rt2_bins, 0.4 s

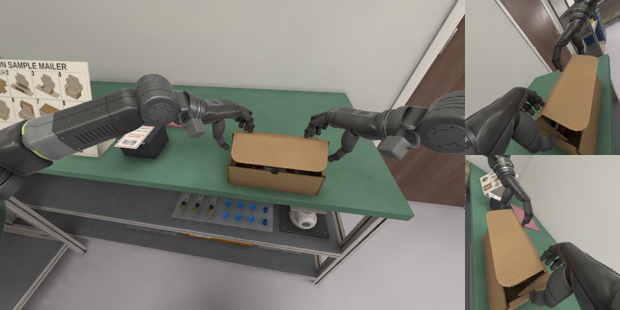R 550 -138 136, 23 25 -94, 69 64 34, 62, tips 14 8 124, 21 86 125, 4 84 125, -13 78 122, -28 80 110. L 558 69 136, 21 -27 -94, -64 69 -34, 62, tips 14 -8 124, 21 -85 125, 4 -83 125, -13 -78 122, -27 -80 109. Base. Head 9 34. Camera 165 13 446, 71 13 -69, 15 -99 -3

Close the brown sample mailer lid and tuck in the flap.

0 119 129 135 111 158 95 42 129 123 128 128 136 128 128 134 128 128 139 128 128 137 126 120 128 134 148 156 163 49 128 132 128 128 121 127 128 123 128 128 117 128 128 121 127 128 128 128 128 128
